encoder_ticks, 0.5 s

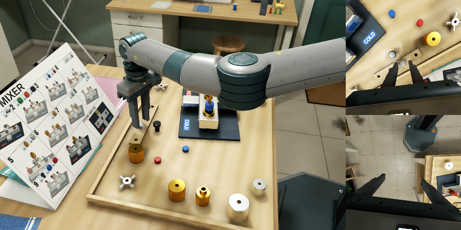R joints 85 43 -58 124 -76 116 -97, 476 -215 264, 0 0 -100, 0 100 0, 128. L joints 85 46 -92 70 89 -83 12, 715 421 58, 0 0 -100, 21 98 0, 37. Torso joints 749. Base. Camera 300 1063 687, 33 -71 -63, -91 -42 0
3016,2534,1387,3458,1179,3362,947,128,3018,2573,1003,2841,3057,1099,2181,37,749,0,0,2048

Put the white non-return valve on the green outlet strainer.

3016,2534,1387,3458,1179,3362,947,128,2997,2566,1003,2837,3048,1118,2185,37,749,0,0,2048
